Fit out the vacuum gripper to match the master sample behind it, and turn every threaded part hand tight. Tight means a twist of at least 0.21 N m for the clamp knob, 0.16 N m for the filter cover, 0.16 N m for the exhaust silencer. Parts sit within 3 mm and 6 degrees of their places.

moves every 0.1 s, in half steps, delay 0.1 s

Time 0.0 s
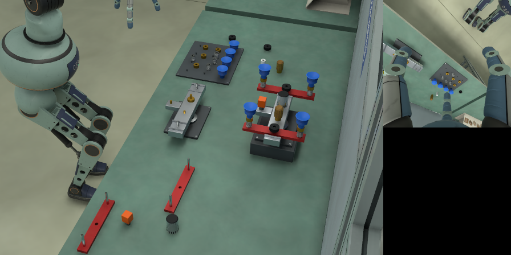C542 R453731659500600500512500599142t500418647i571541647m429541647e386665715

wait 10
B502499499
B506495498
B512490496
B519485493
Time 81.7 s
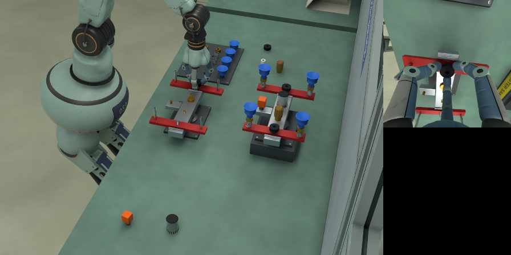C542 R505783629501600500572500431027t500479647i519510647m481511647e442663651

R500500500500520500500t500516492i477488487m523486487
R500500500500536500500i478489487m521487487
R500500500500552500500m520487488
R500498500500544500500i478492488m518485488
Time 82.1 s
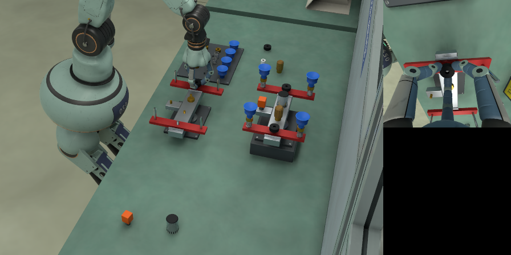C542 R505783629500600500551500414023t500481646i519507646m485513646e443663651

R502498501500528500500t500517491i473492485m519482486
R502498501500514500500t500519490i470492483m520479485
R502498501500506500500t500521488i467492481m522477482
Ri467493480m522476481
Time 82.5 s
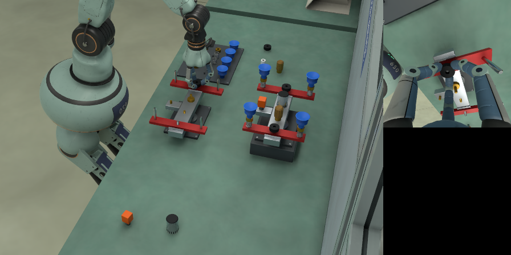C542 R505783629500600500540500408022t500481645i519505646m487514645e443663651

Rm521475481
R502498501500502500500i467494480
R502498501500512500500
R500498500500524500500i466495480m520473481
R500498500500528500500
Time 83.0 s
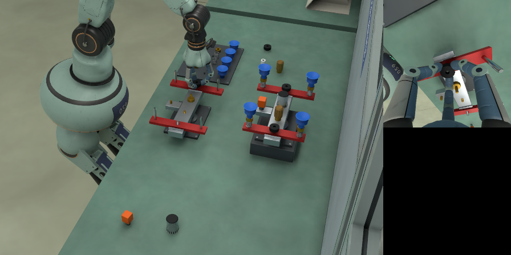C542 R505783629500600500535500406022t500481645i519505645m487514645e443664651

R502498501500528500500t501521488i465497480m519471481
R500498500500518500500
Rt501521488i468500482m519469480
hold
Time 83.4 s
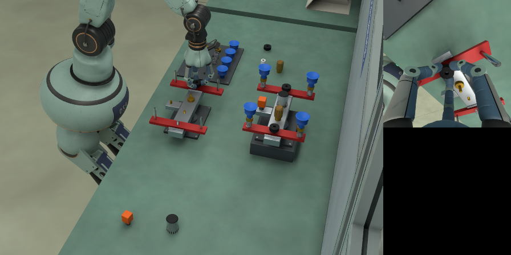C542 R505783629500600500520500402021t500481645i517504645m486515646e443664651

Rt501521488i468502482m519467479
R496498500500504500500
R496498500500514500500t501521488i467503482m518466479
R496498500500524500500
R496498500500528500500t501521488i467505483m517464479
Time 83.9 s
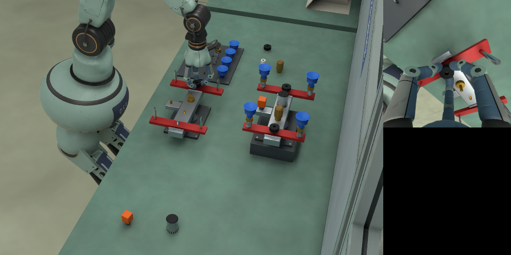C542 R505783629500600500512500401021t500481645i517504645m486515646e443664651

R496498500502528501500
R496498500502518501500t501521488i467506483
R494498499500510500500t501521488
Rt501521488
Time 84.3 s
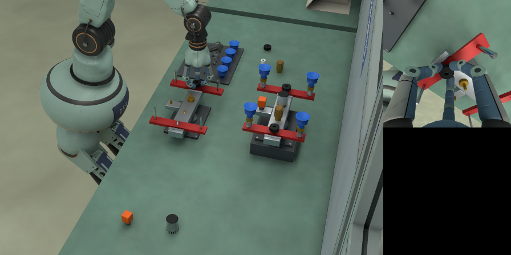C542 R506783629500600500500500400021t500481645i517503645m487516646e443664650

Rt501521488m517463478
Rt501516492i474503488m515471485
Rt500506497i492499497m507491496
R496494500t500499500i501501500m499500500
R496486500500502500500t500497500i502503500m497501500
R499478502500498500500t500495500i503504500m494501500
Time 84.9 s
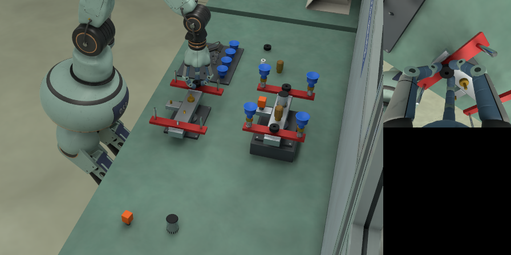C542 R505783629500600500499500400025t500479646i520502645m487518646e442663651

R508468511500490500500t500490500i508509500m488502500
R521462525500482500500t500492501i507510501m489500501
R540466544500474500500m491498501
R557480564500470500500i502505501
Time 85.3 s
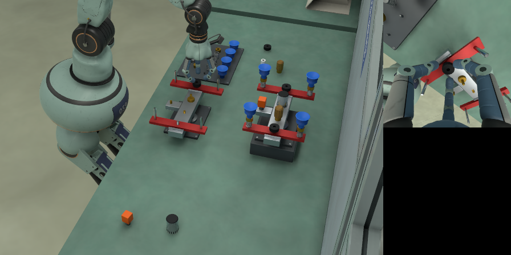C542 R507776632500600500507500400040t500471646i525510645m478519646e440662652

R568492576502464501500m498498500
R575500582502460501500
R575508585500456500500
R575514586501452498500
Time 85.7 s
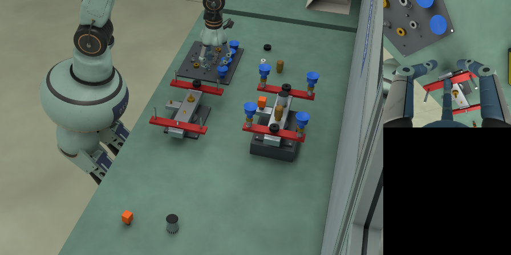C542 R521774648500600500533500406045t500470646i527515646m473516646e448665654

R575516586503452499500
R575518585503450499500
R578520584501448498500
R578524584501446498500
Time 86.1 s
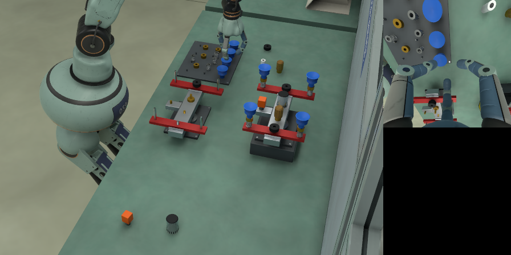C542 R540777669499600500569500427045t500469646i527515646m473516646e466674660

R576526583503448499500
R575528585503450499500
R575528585501452498500
R574530584501454498500
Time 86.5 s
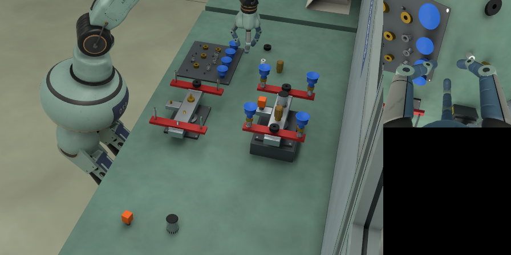C542 R556783688499600500591501459045t500469646i527515646m473516646e481687670

R572532583501458498500
R571534580501462498500
R561532565501466498500
R546526551501472498500
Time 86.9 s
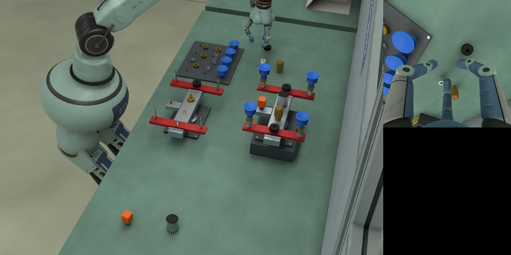C542 R571789706499600499599501489045t500469646i527515646m473516646e493706680

R532520535503478499500
R519514519501486498500
R511508510
R504506505501498498500
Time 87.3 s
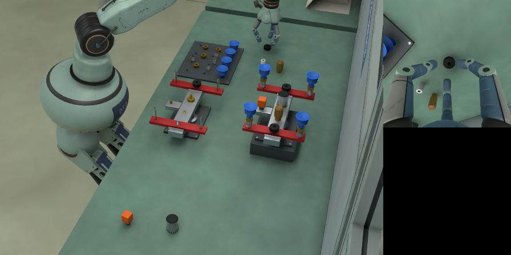C542 R577793713499600500600501503045t500469646i527515646m473516646e497715684

hold
hold
hold
R501508498
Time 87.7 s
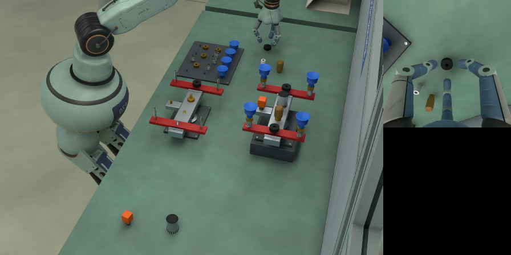C542 R577794714500600500600500504045t500469646i527515646m473516646e497715684

R502518496
R501522498
R501522498
R500520500
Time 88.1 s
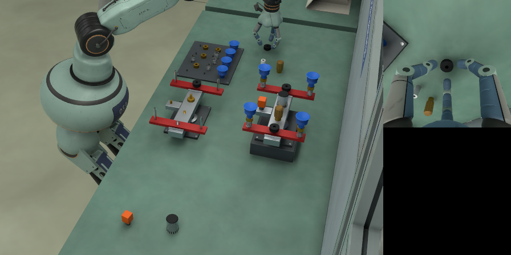C542 R578798713500600500600500504045t500469646i527515646m473516646e498716684

R500520500
R500514500
R500506500
hold
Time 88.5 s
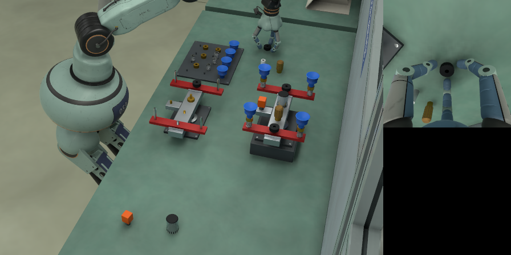C542 R578801713500600500600500504045t500469646i527515646m473516646e498717684

R500500500
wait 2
R500502500t500504500i496498500m504498500
hold
Rt500504500i496498500m504498500
Rt500504500i496498500m504497500
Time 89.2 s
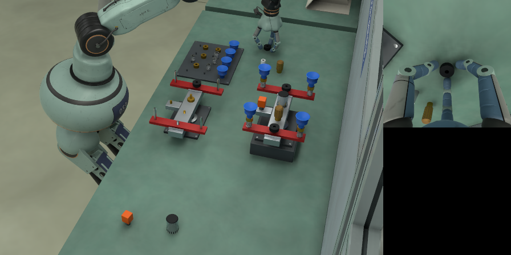C542 R578801713500600500600500504038t500473646i524513646m477514646e498717684

Rt500504500i496498500m504497500
Rt500504500i496498500m504497500
Rt500504500i496498500m504498500
R500502500t500504500i496498500m504498500
